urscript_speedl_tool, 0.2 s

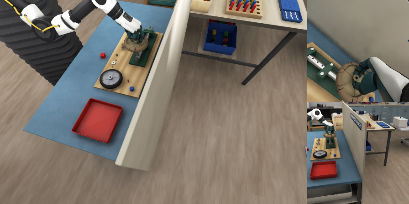R -100 484 600, 0 100 0, 98 0 -19, 15, tips 15 31 124, 25 61 126, 5 61 125, -9 40 58, -21 39 53. Base. Camera 647, -2 89 45, 100 2 0

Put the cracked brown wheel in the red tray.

speedl(in_tool([-0.003, 0.000, -0.015, 0.00, 0.00, 0.00]), a=5)
rq_move(254)
set_thumb([0.000, 0.000, 0.000])
set_index([0.000, 0.000, 0.000])
set_middle([0.000, 0.000, 0.000])
set_ring([0.000, 0.005, -0.004])
set_little([-0.002, 0.005, -0.010])
set_base([0.000, 0.000, 0.00])
